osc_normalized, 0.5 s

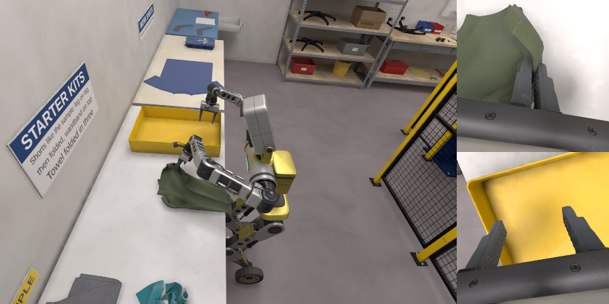R 326 -404 1053, 15 15 -98, 99 -5 15, 70. L 486 -154 899, 50 10 -86, -13 -97 -19, 5. Base. Camera 345 881 2010, -10 -72 -68, -99 4 11

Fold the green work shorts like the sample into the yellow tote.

[0.000, 0.000, 0.000, 0.000, 0.000, 0.000, -0.27, 0.036, -0.111, -0.242, 0.018, -0.053, -0.041, 0.87, 0.000, 0.000, 0.000]
